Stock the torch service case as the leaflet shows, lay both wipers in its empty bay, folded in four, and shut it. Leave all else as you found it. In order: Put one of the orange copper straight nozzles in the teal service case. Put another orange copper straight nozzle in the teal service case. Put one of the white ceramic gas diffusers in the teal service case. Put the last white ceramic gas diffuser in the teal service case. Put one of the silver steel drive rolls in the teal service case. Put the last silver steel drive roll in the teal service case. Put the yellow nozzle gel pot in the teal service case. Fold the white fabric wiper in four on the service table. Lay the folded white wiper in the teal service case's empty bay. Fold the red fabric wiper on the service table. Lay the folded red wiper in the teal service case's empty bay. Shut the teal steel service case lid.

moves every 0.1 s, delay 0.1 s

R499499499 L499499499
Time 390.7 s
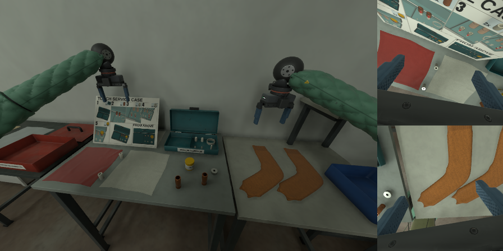C530 R589567372504600500600496505110e677565298 L405557411501600506600499509110e339552316

R498499498
R495499496501500500495e498496503
R489502494502501500500e498493503
R483504491502502500494e499490503 L500498498
R476508488503502500500e498488505 Le505504506
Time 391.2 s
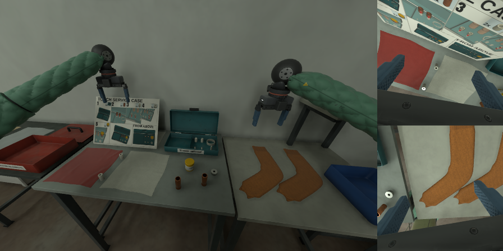C530 R586569371504600502600496504099e677564297 L405558411500600506600499509110e338552316

R471509486504502500494e497487507
R466510482504503500500
R463512479504503500493
R462512480505503500500
R461512482505503500494
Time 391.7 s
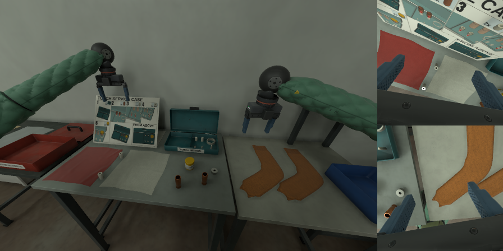C530 R570573363505599509600495498086e676558300 L405556411501600506600499509110e339552316

R460512482504503500500
R461512482504503500493e481503527
R462512483505503500500
R462510483505503501494e477501528
R462511483504503501500e475498529
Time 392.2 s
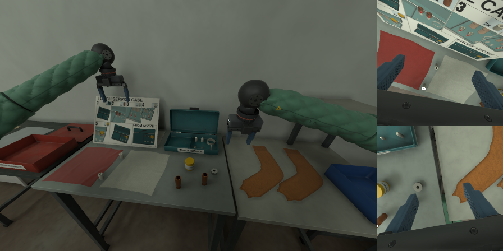C530 R549581354507598517600495492067e667560313 L405557411501600506600499509110e339552316

R463511482504503500493e474494529
R464513481505503500500e472495530
R464512481505502500500e472494529
R466516482503502500500e470497529
R468518485
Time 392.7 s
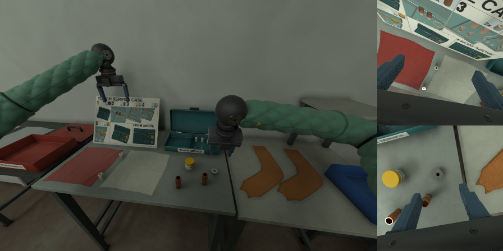C530 R532587346508597524599495487060e653557328 L405557411501600506600499509110e339552316

R473519488
R479518491
R486513494
R490508495
R495503497
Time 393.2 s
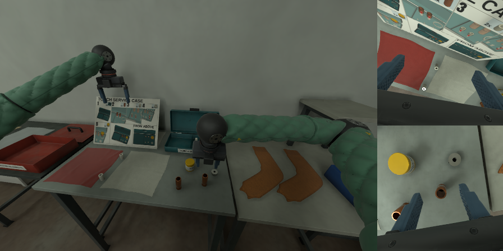C530 R518599340508596525599495486060e640561339 L405559411501600506600499509110e339553316

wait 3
R501499499
hold
R502498498
hold
hold
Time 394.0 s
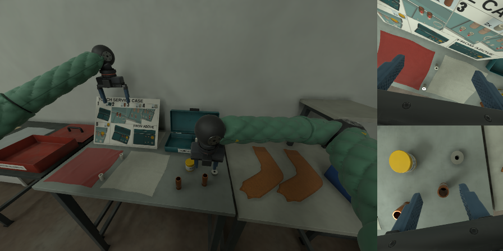C530 R517599340508597525599495486060e638562340 L405559411501600506600499509110e339553316

R501499499501500500503
R501500498e503498499
R500502498500500501493e503495498
R500505497
R500510496500500500483
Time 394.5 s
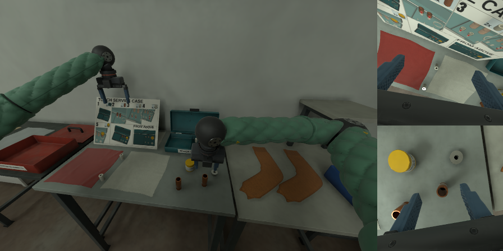C530 R517600339508596526599495486063e639561340 L405559411501600506600499509110e339553316

R501515496
R500518497501500500497
R501519498501500501500
R501518498
R502515499
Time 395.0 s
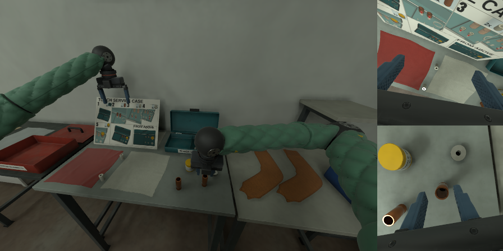C530 R517609338508596526599496486043e639566340 L405559411501600506600499509110e339553316

R501511499500500500497
R501507499
R501504499
R501502499
hold
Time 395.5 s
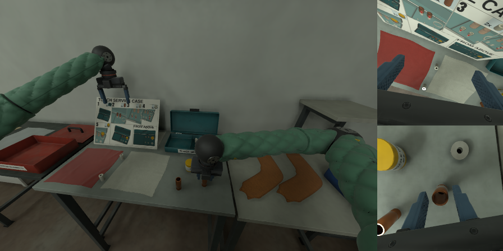C530 R517615338508596526599496486040e640570339 L405559411501600506600499509110e339553316

hold
hold
R501498499500500500460
hold
hold
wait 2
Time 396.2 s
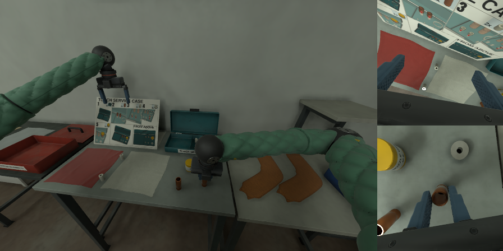C530 R517615338508596526599496486028e640570339 L405559411501600506600499509110e339553316

hold
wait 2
R501496498 Le506506506
R501491498
R501484499
R501475501
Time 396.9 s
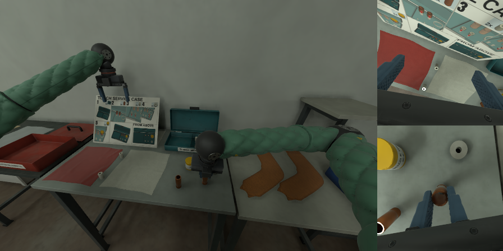C530 R517610338508596526599496486023e639568339 L405557411501600506600499509110e339552316

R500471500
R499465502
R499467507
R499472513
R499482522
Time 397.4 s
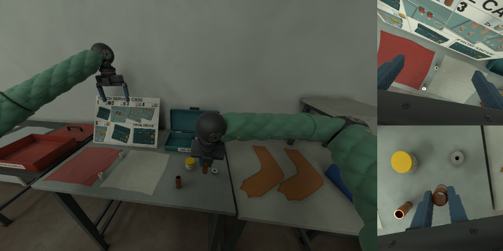C530 R517595341508596526599496486023e639559340 L405557411501600506600499509110e339552316

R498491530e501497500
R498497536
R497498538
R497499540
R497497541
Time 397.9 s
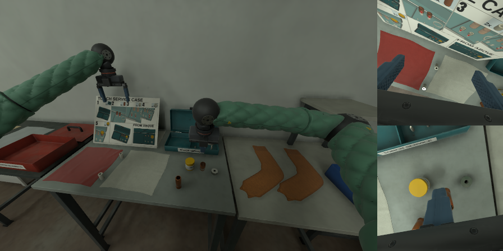C530 R515592358508596525599496486000e638557341 L405557411501600506600499509110e339552316

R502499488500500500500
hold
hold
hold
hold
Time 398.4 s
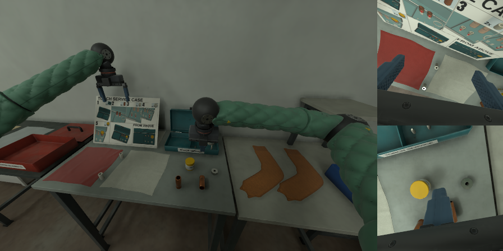C530 R515592358508596525599496486000e638557341 L405557411501600506600499509110e339552316

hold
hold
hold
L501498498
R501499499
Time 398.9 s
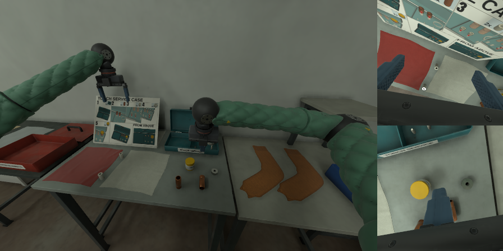C530 R515592358508596525599496486000e638557341 L405557411501600506600499509110e339552316

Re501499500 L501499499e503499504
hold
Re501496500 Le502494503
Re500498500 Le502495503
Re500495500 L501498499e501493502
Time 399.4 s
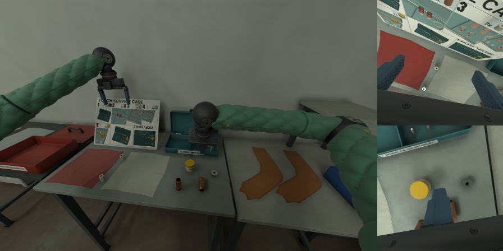C530 R515596358508596525599496486000e638560341 L405561411501600506600499509110e338554315

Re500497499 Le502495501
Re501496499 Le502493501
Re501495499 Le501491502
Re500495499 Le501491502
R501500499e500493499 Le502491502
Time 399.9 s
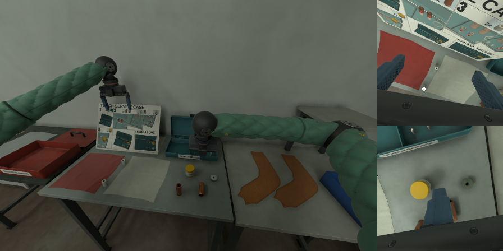C530 R515605358508596525599496486000e639565340 L405570411501600506600499509110e337558314

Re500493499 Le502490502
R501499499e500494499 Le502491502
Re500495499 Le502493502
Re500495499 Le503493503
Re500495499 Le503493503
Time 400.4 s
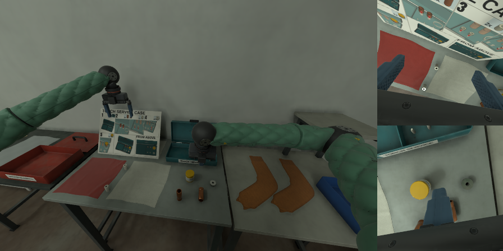C530 R515615358508596525599496486000e639569339 L405580411501600506600499509110e336562312

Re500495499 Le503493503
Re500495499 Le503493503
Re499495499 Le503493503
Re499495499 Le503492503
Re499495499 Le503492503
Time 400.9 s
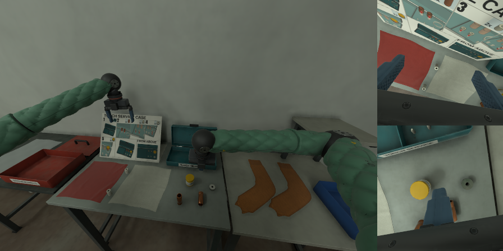C530 R516623358508596525599496486000e639574339 L405588411501600506600499509110e335565310

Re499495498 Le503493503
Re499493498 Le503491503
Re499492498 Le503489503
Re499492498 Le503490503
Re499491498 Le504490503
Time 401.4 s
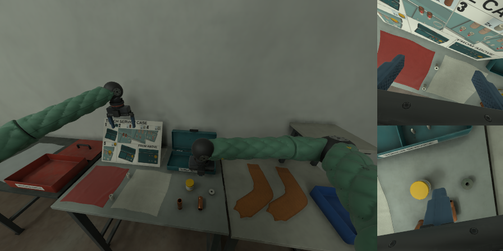C530 R516632357508596525599496486000e639579337 L405597411501600506600499509110e334568309

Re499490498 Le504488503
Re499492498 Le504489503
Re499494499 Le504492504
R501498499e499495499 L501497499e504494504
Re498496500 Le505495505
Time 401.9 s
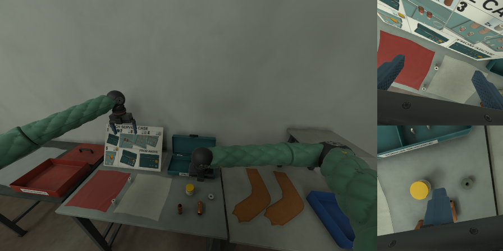C530 R516644358508596525599496486000e639585336 L405608411501600506600499509110e333573308

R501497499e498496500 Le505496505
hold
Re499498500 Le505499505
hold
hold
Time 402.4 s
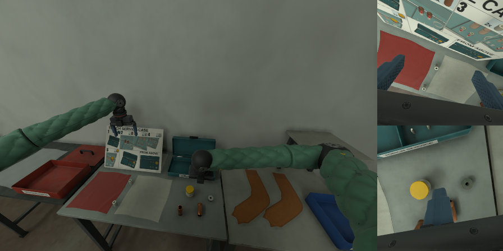C530 R516647357508596525599496486000e639586336 L405612411501600506600499509110e333574307

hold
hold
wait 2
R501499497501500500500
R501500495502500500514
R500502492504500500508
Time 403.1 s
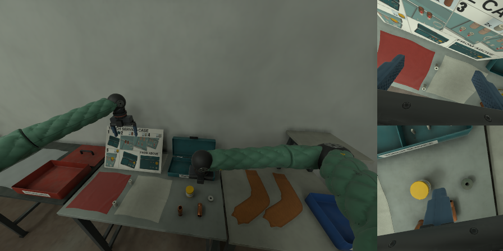C530 R516647357508596526599496486000e639586336 L405612411501600506600499509110e333574307

R500503489507499499513
R499504486509499499500
R499505483510500499514
R500506482511500499500
R501506482512499498508
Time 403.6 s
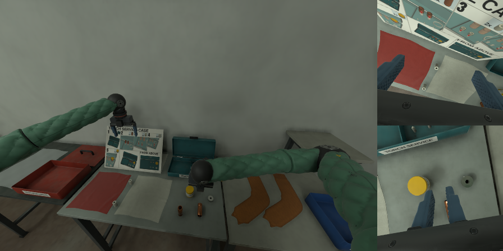C530 R515650352509592538599496486020e638589336 L405612411501600506600499509110e333574307

R500505482512499498500
R499505481511500499507
R499506480511500499500
R500506481512500499507e484504509
R499506482512499499500e480493515
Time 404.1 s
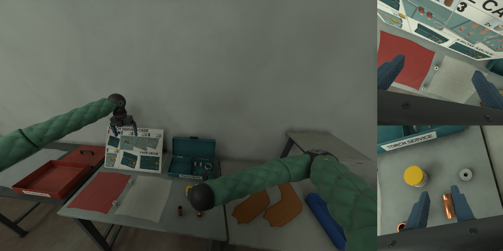C530 R514653342511582556599497486035e633596337 L405612411501600506600499509110e333574307

R499506484511499498503e476489518
R499511485508500498500e476490516
R500517488506500499500e479492513
R501520491e484495510
R501520494e487493509
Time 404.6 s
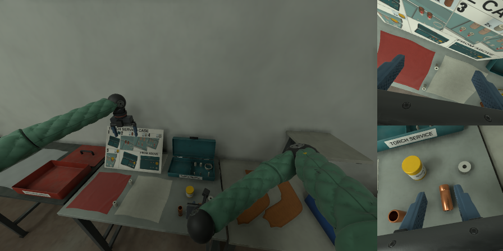C530 R514659334512571570599497486045e621593345 L405613411501600506600499509110e334574307

R502514497e491491507
R502507498e494491505
R502504498
hold
hold
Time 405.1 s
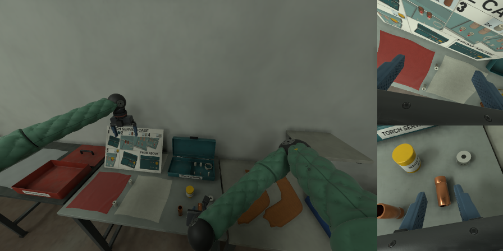C530 R514666333512570570599497486045e616590349 L405612411501600506600499509110e334574307

hold
R500500499
R500501499500500500503e499496501
R501503501
R501506503500500500497e498493503
R501510504e496493504
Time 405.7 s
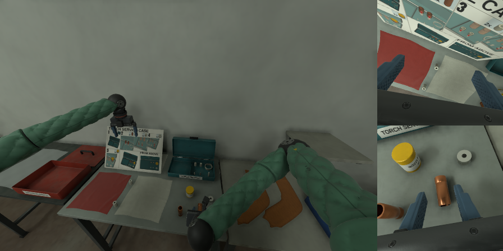C530 R514668333512570570599497486047e615591349 L405613411501600506600499509110e334574307

R501511505500500500493e495491505
R502510504e497491504
R503507502e498493503
R502504502
R502502500e500495502
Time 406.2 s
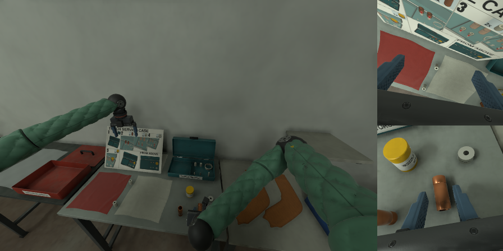C530 R515673336512570570599496486041e612587351 L405613411501600506600499509110e334574307

R502501499
hold
hold
hold
R500499499
R499500500
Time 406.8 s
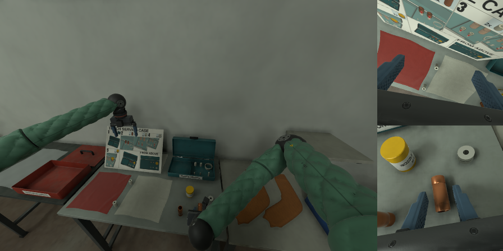C530 R515673336512570570599496486041e612586351 L405612411501600506600499509110e334574307

R499501500
R500502500
R500502500
R500501500
R500501499500500501500e498496502
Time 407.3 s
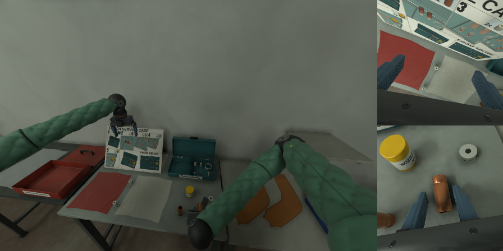C530 R514675337512570570599496486041e611587352 L405612411501600506600499509110e334574307

R500502499
R500502499
R500501500
R501501500e498496501
hold
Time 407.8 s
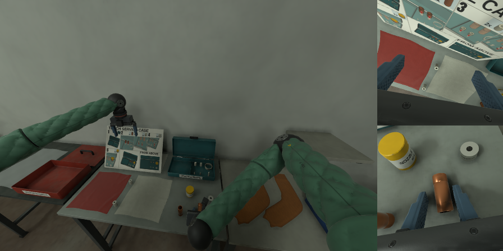C530 R514676337512571570599497486041e610586352 L405612411501600506600499509110e334574307

R501500499
R501499499
hold
hold
hold
hold
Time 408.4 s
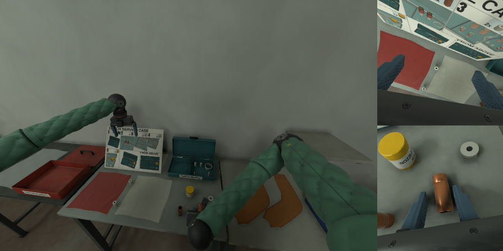C530 R514676337512571570599497486041e610586352 L405612411501600506600499509110e334574307

hold
R503498499500500500495
R504498499500500500460
hold
R502499499
hold
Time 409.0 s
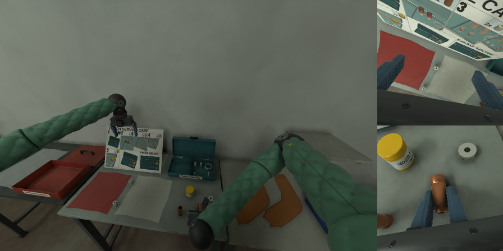C530 R515676337512571570599497486022e610585352 L405612411501600506600499509110e333574307

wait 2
R500498499
R500497499
R500495500
R501494500
R500491501
